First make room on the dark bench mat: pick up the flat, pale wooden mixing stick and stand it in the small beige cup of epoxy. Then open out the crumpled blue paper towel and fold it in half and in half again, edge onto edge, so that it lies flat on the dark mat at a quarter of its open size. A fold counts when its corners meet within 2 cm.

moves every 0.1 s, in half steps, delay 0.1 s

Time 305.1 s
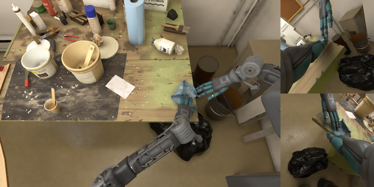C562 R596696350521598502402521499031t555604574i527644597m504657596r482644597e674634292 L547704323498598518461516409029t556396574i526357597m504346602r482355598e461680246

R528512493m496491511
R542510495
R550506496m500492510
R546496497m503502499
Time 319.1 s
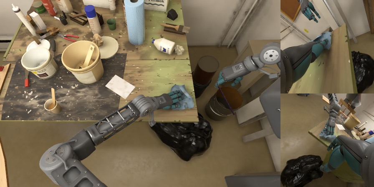C562 R596674350505600501400505495042t515507625i515585626m506544575r490540566e678628289 L526704337512598516409517463030t556396574i527357597m504346601r483355598e431642266

R487488500499498496500t500503500i500498500 L504518525493540511500
R487488500t500508500i500492500m500500499r500500499 L507518525493540511500m503511511
R487486500t500503500i500498500r500500501 L510520525493540511500i502505505r499499499
R487488500499500498500t500508499i501491499r500500499 L512518526494540512500
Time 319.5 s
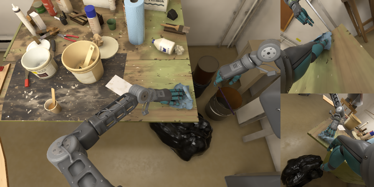C562 R593672351507600500400507494034t515513625i515579625m506544574r490540566e676628292 L527704344516598513402518487029t556396574i528357597m505346601r483354596e437643273

R487488500500500497500t500499500i500502500r500500501 L514518525495538514500i501505505
R489490499500500497500 L512518519495532514500
R493492498 L511518511497524512500i500504505m501510511
L507520502497514512500i499504505
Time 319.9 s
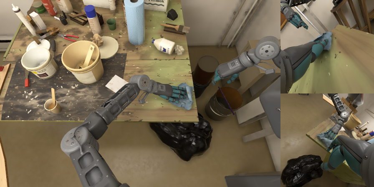C562 R591670351508600500401508494034t515513624i515581625m506544574r490540566e675628294 L529704348518598509402518506029t556396574i528358598m506347602r482353596e443645278

R500500497i500501500 L505518496i499504505m500510511
Li499504504m500509510
hold
L504518495500502513500m500511511
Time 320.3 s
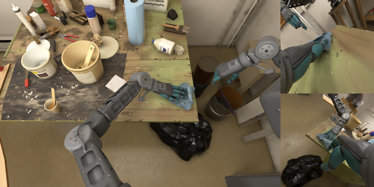C562 R590669351508600500401508494036t515512625i515582625m506544574r490540566e674627294 L529704349518598508402518510030t556396574i527357597m505345601r482353596e446645280

Li500504504
Lm500511511
Li500503504m500509509
Lm500510510
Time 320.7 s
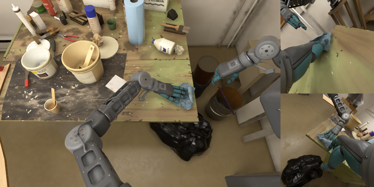C562 R590669351508600500401508494036t515512625i515582625m506544574r490540566e674627294 L530704349518598508402518511029t556396574i527357597m505346601r482353596e446645281

R502500499 Lm501511511
L501516494i500503504m501513512
R503500500 Li500503503
hold
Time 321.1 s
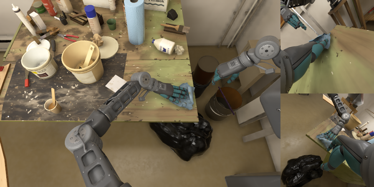C562 R590669351508600500401508494036t515512625i515582625m506544574r490540566e674627294 L530704349518598508402517511030t556396574i527356597m504346600r482353596e446645281

Li500504505m501513512
R500500497 Li500503503m501512512
R492500496500500497500t500497500i500502500e496494505 L501518494
R476500496499500493500e485494517 L502518493
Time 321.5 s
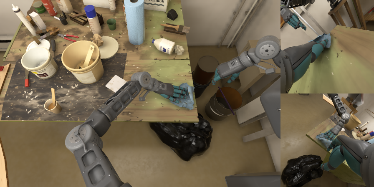C562 R591669351508600500401509494036t515512625i515582625m506544574r490540566e674627294 L530704349518598508402517511029t556396574i527356597m504346601r482353596e446645281

R455498494500502490500t500496500i500504500e471494531 L508516491i500503503
R442496494500504487500 L513516490i500504503m501514513
R437498494501504484500t500498500i500503500 L517516489m501514514
R437502494501504484500 L519516488i500503503m502514514e508488514
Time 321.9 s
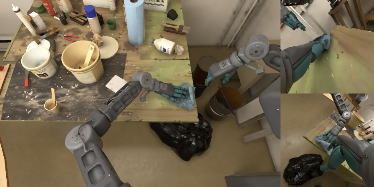C562 R582669351516599500401516496042t515508625i515586625m506544574r490540566e669626299 L531704349518598508402517510028t556396574i526358597m504347602r482353596e446645281

R439506497501502489500t500499500 L516516488m502514514
R442510497501500492500 L514518489m502513512
R450512498501500494500 L511520489i501503503m502512512
R458512498501500494500 L507524489
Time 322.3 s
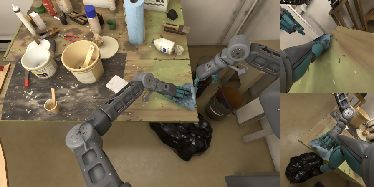C562 R570670351524597500403524497043t515507625i515587625m506544574r490540566e658627307 L534703348518598508402517510028t556396574i526358598m503348603r482353596e447645282

R473510498 Li501502503m503512511
R486504495 L503524490m503512512
Li502502503m503512512
Li502502502m503513512
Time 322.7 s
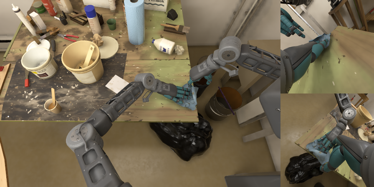C562 R565671351526597501403526497043t515507625i515587625m506544574r490540566e653627310 L534704348519598508402518510029t556396574i526357597m503346601r482353596e447645282

Li502502502m503513512
R502502499 Lm504513513
R500512497
R500524497 Lm504514514
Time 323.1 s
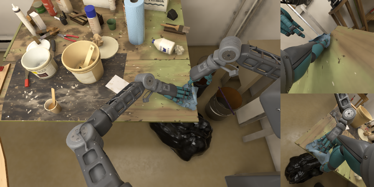C562 R565671351525597501403525497043t515507625i515587625m506544574r490540566e653627310 L534704348519598508402518510030t556396574i526356596m504346601r482353596e447645282

R504536495499500498500
R504542495
R504542495500500500500 Li502503503m504515514
R506540495500500503500
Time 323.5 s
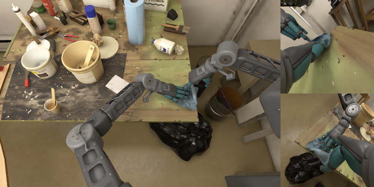C562 R565678350526597500403526497043t515507625i515587625m506544574r490540566e653630309 L534704348519598508402518510030t556396574i527356596m504345601r482353596e447645282

R518530496501500507500
R525520496500500510500 Lm504515514
R530512497500500513500
R530510497500500513500 Lm503515515
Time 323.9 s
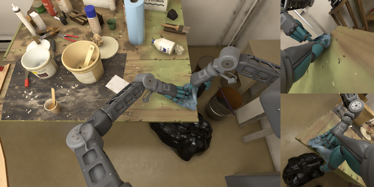C562 R568683350521598501402521497043t515507625i515587625m506544574r490540566e656633307 L534704348519598508402518510029t556396574i527357597m504346601r482353596e447645282

R530512497498500514500
R530514497498500517500e536506472 Lm503516515
R529520498499500521500e538508468
R529520498500500526500e539510465
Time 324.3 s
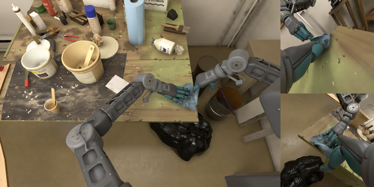C562 R573686350510599500401510497044t515507625i515587625m506544574r490540566e663634301 L534704348519598508402518510029t556396574i527357597m504346601r482353596e447645281

R526522498498500527500 Li501502503
R523524497498502527500
R520526497498500524500
R518526496499500521500 Li501502502
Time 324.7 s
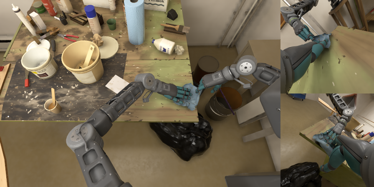C562 R578691350490600500401490497044t515507625i515587625m506544574r490540566e671638293 L534704348519598508402518510029t556396574i527357597m504346601r482353596e447645281

R513524497499500521500 Li501501501
R510526497499500521500
R510526497499500521500 Li501502502
R508524497499500518500
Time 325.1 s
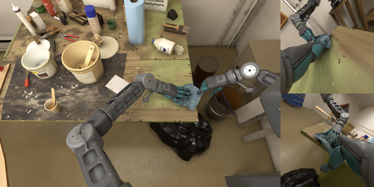C562 R579695350476597499403476497044t515507625i515587625m506544574r490540566e673642288 L534704348519598508402518510030t556396574i527356597m504346601r482353596e447645282

R505522496499500516500 Lm504517515
R503522498500500513500
R502524496500500513500i500499500 Li500502502
R502524496499500511500
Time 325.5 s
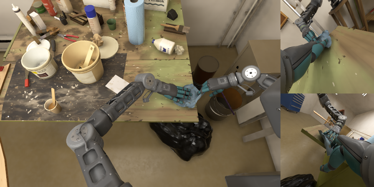C562 R580699350467594499406467497044t515507625i515589625m506544574r490540566e673645286 L535704348519598508402518510029t556396574i527357597m504347601r482353596e447645282

R499524496499500511500i500497500
R496522495499500508500
R494520495499500506500
R495518496498500504500 Lm504517516
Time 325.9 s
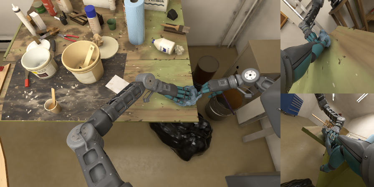C562 R580702350459591499409459497043t515507625i515587625m506544574r490540566e672649284 L535704348519598508402518510029t556396574i527357597m504346601r482353596e447645282

R495514496500500503500
R496510495
Li501502503
Ri500499501
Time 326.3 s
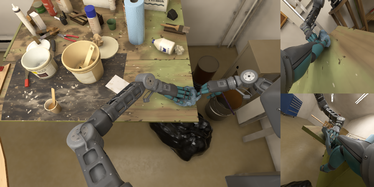C562 R579704350457590499410457497043t515507625i515586625m506544574r490540566e671651284 L535704348518598508402518510030t556396574i527356596m504346601r482353596e447645282

Lm504518517
Li501502502m504519517
Li501501501
Lm504519517
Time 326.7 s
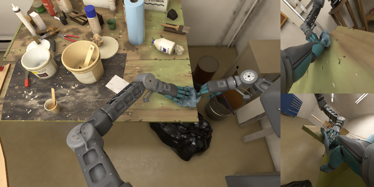C562 R579704350458591499409458497044t515507625i515587626m506544574r490540566e671651284 L535704348518598508402518510030t556396574i527356597m504346601r482353596e447645282

Ri501499500 Li501502503m504519517
hold
R502500496 Li501501501
R505498496499500498500 Li501502502m504520517
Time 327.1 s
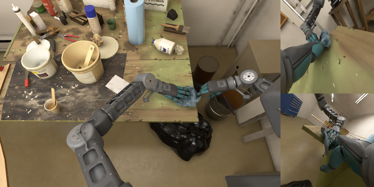C562 R579704350458591499409458497044t515507625i515587626m506544574r490540566e671651284 L535704348519598508402518510030t556396574i527356597m504346601r482353596e447645282

R506488495499500496500 Li501503503
R506474495500500490500i501499499 Li501502501m504520517
R505460496501500484500i500500499e517462512
R504450499501500482500 Li501501500
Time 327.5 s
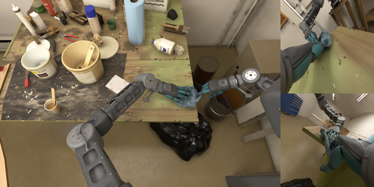C562 R580700350462592499408462498043t515507625i516585625m506544574r490540566e672649284 L535704348519598508402518510028t556396574i527358599m504347602r482353596e447645282

R503446498501500479500i499501500 Li501501499m504518516
R502444496501500479500 Li501501499
R502442496501500479500 Li501500498
R505440496500500480500 Li501499497
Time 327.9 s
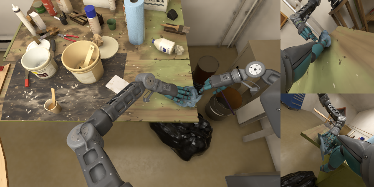C562 R582690350475597500403475498043t515507625i515586625m506544574r490540566e675640287 L535704348519598508402518510029t556396574i527357598m504347602r482353596e447645282

R509440495500500480500 Li501499496
R515444496500500480500 Li502498495
R529452498501498484500 Li502497494
R546464497 Li500500499
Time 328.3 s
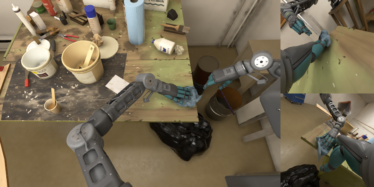C562 R585677350490599500401490497043t515507625i515586625m506544574r490540566e676633290 L535704348519598508402518510030t556396574i528355593m504346601r482353596e447645282

R553476497e525474480 Li499502503
R548484496499500498500 Li499502504
R530490497 Li499502504
Li499501502m505520518
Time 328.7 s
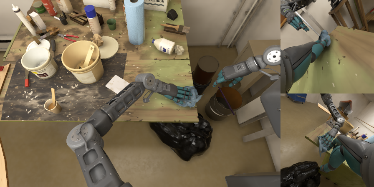C562 R594673349491600500400491497043t515507625i515586625m506544574r490540566e680629287 L535704348519598509402518510030t556396574i527356596m504346601r482353596e447645282

Li499500501
hold
Li500501501
Lm505521518
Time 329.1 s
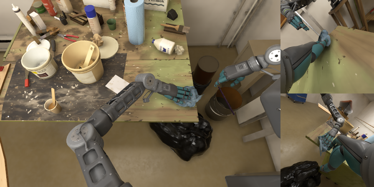C562 R595673349492600500400492497043t515507625i515586625m506544574r490540566e681628286 L535704348519598508402518510030t556396574i527356596m504346601r482353596e447645282

hold
Lm505521518
Li500501501m505521518
hold
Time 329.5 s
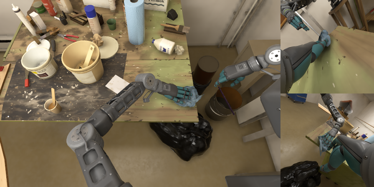C562 R595673349492600500400492497043t515507625i515586625m506544574r490540566e681628286 L535704348519598508402518510030t556396574i527356596m504346601r482353596e447645282

hold
L493520491i500501501m505521518
L487518490
L476516488
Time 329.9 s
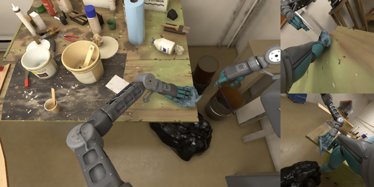C562 R595673349492600500400492497043t515507625i515586625m506544574r490540566e681628286 L535704348519598508402518510029t556396574i527357597m504346601r482353596e447645282

R498502497 L464514490
L454514490
L451516490
L450516488m503521518
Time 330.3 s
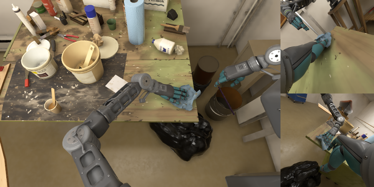C562 R595673349492600500400492497043t515507625i515586625m506544574r490540566e681628286 L529704347518598508402517510029t556396574i527357597m506346602r482353596e444644280

L450516488
L451516490
L451516490
L454514490m502521518
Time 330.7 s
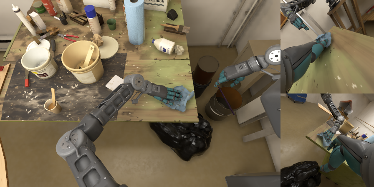C562 R595673349492600500400492497043t515507625i515586625m506544574r490540566e681628286 L521704346517598508402517510029t556396574i527357597m506347602r482353596e440644276

L461510490
L478500492m502521518
L494490492i500499500e493478508
L501478494499502511500m501519516e495476509
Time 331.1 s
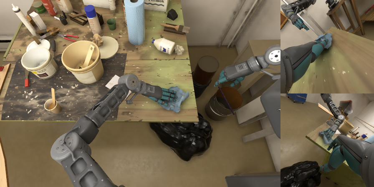C562 R595673349492600499400492497043t515507625i515586625m506544574r490540566e681628286 L515702345517598508402516510027t556396574i527357597m506350606r482353596e437643273

L499470496500500513500m501517513
L493462498500500513500m501511508
L488458497499500511500m500503502
L478452494499498508500m499494495
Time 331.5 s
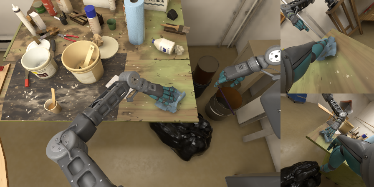C562 R595673349492600499400492497043t515507625i515586625m506544574r490540566e681628286 L514696345511599508401510510019t556396574i527356597m507366619r482353596e436638274

L470448491499494506500m498483486
L459446484500492503500m498485487
L451448480500490500500m499490491
L442456474500488500500m500495495
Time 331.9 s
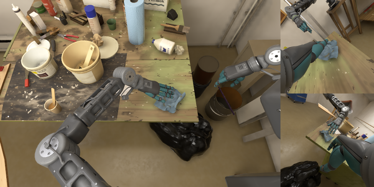C562 R595673349491600499400491497043t515507625i515586625m506544574r490540566e681628286 L506684342507599508400507505028t556396574i527356597m505349605r482353596e429632269

L431464470500484500500m500497497e455470439
L419476462499480498500e451466424
L412482459500478497500e454462419
L425488465500482497500e465472426
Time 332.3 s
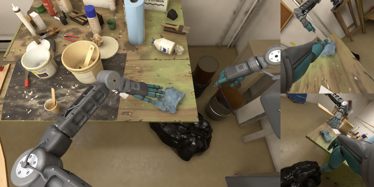C562 R595673349491600499400491497043t515507625i515586625m506544574r490540566e681629286 L493679336507599509400507494029t556396574i527356597m505347602r482353596e422627260

L445492475500488497500
L472496487499494498500
hold
hold
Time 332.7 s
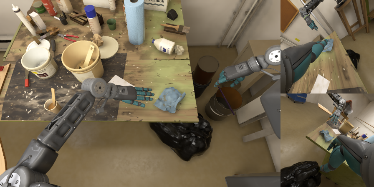C562 R595673349491600499400491497043t515507625i515586625m506544574r490540566e681628286 L484677332508599510401509487029t556396574i527356597m505347602r482353596e416623248

hold
Rt505502500i500504500m500500501
Rt530519499i502516498m499499515r500499506
Rt551543487i506539487m498528546r499507531
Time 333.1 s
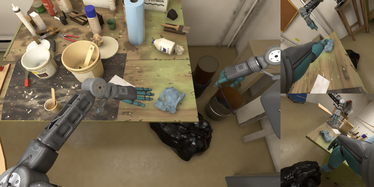C562 R595673349492600499400492497043t519508625i515589625m506543575r490540567e681628286 L484677332507599510401509487029t556396574i527356597m505347602r482353596e417623248

Rt549565469i508544479m498581544r495547552
Rt519573455i509533480m499602514r494598528
Rt488559461i506517486m500576486r494590502
Rt484531478i504509491
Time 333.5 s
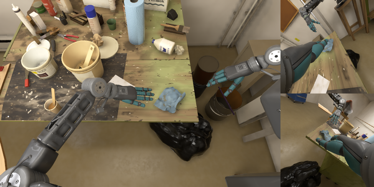C562 R595673349492600499400492497036t574582588i524636605m504632619r485611619e681628286 L484677332507599510401509487029t556396574i527356597m505347602r482353596e417623248

Rt490510493i502506494m500510491r499514490
Rt494503499m500507493r499507493
Rr499506494 L503500498500494500500
L512502493500488500500
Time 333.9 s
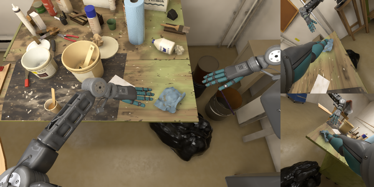C562 R595673349492600499400492497030t558603574i527643597m504652604r483641601e681628286 L484677332507599510401509487029t556396574i527356597m505347602r482353596e417623248

R502498499500500497500 L526504488500478500500
R503498498499500496500 L536504482501470502500
R503496498501500494500 L544504478501464502500
R502498496501502494500 L547504476500462500500
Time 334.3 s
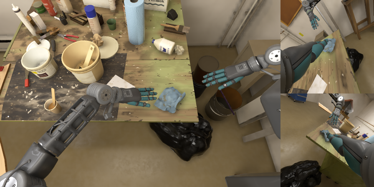C562 R595672349493600499400493497030t556604574i527643597m504653602r482644598e681628286 L489678329505599511405508470029t556396574i527356597m505347602r482353596e416622245

R502498496501502494500 L547504476500462500500
R503498498501500494500 L547504476500462500500
R503498498501500494500 L548504477500462500500
R502496499499500496500 L547506479500462500500
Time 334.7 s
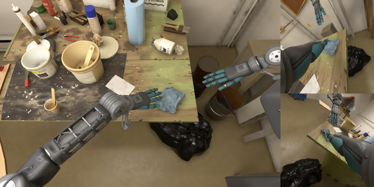C562 R596672348497600500400497498030t556604574i527643597m504653602r482644598e681627286 L498679324501599511416507446029t556396574i527356597m505347602r482353596e415621243

R503496498499500496500 L546514484502464499500
R503496498501500494500 L546526494502468499500
R503498498499500493500 L546538504502474499500e519536541
R503498498499500493500 L547544512502476499500
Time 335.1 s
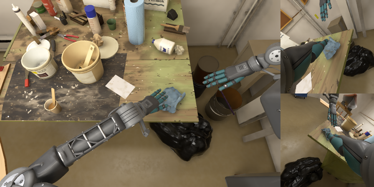C562 R596671348501600500400501498030t556604574i527643597m504653602r482644598e681627287 L507683322499599511431507428029t556396574i527356597m505347602r482353596e417626246

R502498499501500494500 L538548513503480498500
R503498498501500494500 L529550511503486498500
R503498498 L517548509503494498500
R500496497499500496500 L509544508503498498500
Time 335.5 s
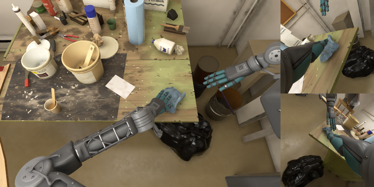C562 R597671347505600500400505498030t556604574i527643597m504653602r482644598e680626287 L514692324498599513440509420029t556396574i527356597m505347602r482353596e421634253

R502496499501500494500 L505538506
R502496499501500494500 L501534502503500498500
R503498498501502494500 L499530498
R502498496501502494500 L492532493
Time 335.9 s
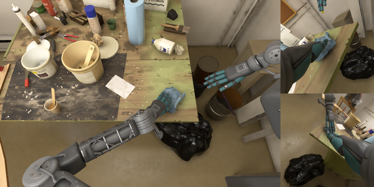C562 R598670347509600500400509498030t556604574i527643597m504653602r482644598e680626288 L516700325500599514441512420029t556396574i527356597m505347602r482353596e423638254

R502498496501500494500 L493528491
R503498498501500494500 L491526489
R503498498501500494500 L494520492
R503498498499500496500 L495516494498502501500i500503503m500503504
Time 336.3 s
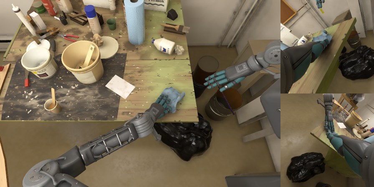C562 R598670347513599500401513499030t556604574i527643597m504653602r482644598e680625288 L514704324501599516441514421032t556396574i527354595m504343598r482353596e423640251

R502496496499500496500 L497512500497506502500i500504504m500505506
R502498496501500494500 L498510507495516504500i501504503
R502498496501500494500 L498510514495526504500
R503498498499500493500 L499510518495534504500i502502503m501508508
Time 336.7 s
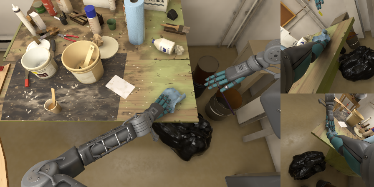C562 R599669346516599501401516499030t556604574i527643597m504653602r482644598e680625289 L514705325503599517435515425032t556396574i525355594m503343597r482353596e423639251

R503496498 L503510523495538504500i502506506m502508509
R503496498501500494500 L505510526495540506500i503505506
R505496496501500494500 L508510529495540506500i503503504m503509510
R505498496501500494500 L509512528493540508500i504501502m503507508e520472561
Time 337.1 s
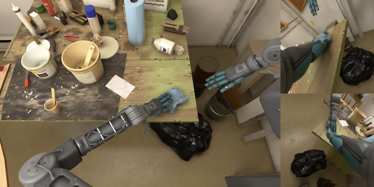C562 R599668346520598501402520499030t556604574i527643597m504653602r482644598e679624289 L515704331508598517417516446031t556396574i526356595m503345599r482353596e423633258

R505498496499500496500 L511512530493540508500i503503503e522474561
R505498496499500496500 L512512531493540508500i502504505m502508508e530492558
R505496496501500494500 L516512531493540508500m502508509e535506554
R505498496501502494500 L519512531493540508500e539514553
